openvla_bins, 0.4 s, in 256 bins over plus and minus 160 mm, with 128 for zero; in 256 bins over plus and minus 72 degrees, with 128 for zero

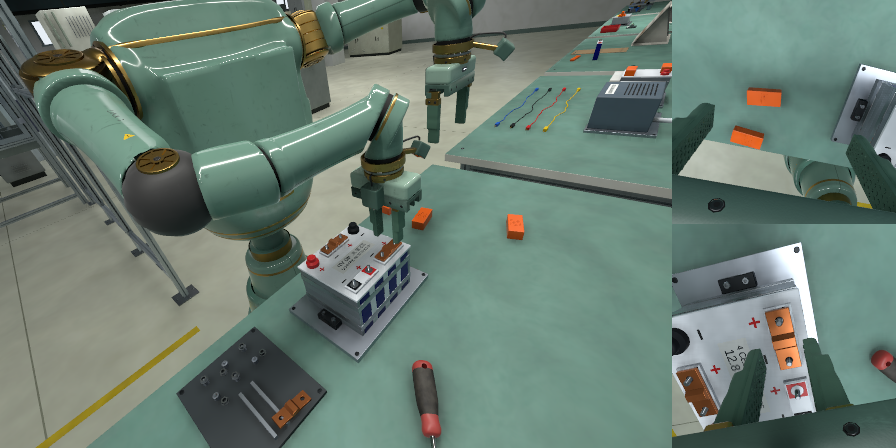R 96 15 553, 15 81 57, 74 29 -61, 32. L 230 -201 616, 15 81 57, -66 51 -55, 110. Base. Camera 504, -15 -81 -57

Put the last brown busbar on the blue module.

126 120 123 128 128 128 75 128 128 128 128 128 128 255 128 128 128
